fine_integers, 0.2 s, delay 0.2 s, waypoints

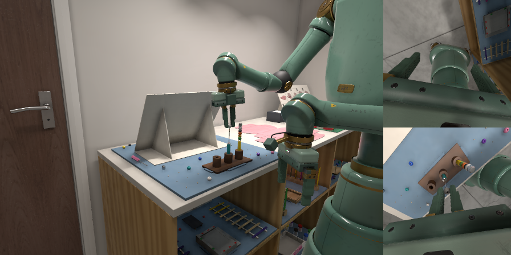R 440 -173 968, -11 -1 -99, -99 -8 11, 14. L 334 99 848, 0 0 -100, 0 -100 0, 110. Base. Camera 657 617 1142, -9 -97 -23, -100 10 0
43992,-17262,96835,22424,-20788,-1136,1361,33432,9943,84755,-31414,0,10,11000,0,0,0

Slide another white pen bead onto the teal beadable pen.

43992,-17262,96035,22419,-20800,-1006,1144,33472,9920,84766,-31415,-1,6,11000,-4,-32,9
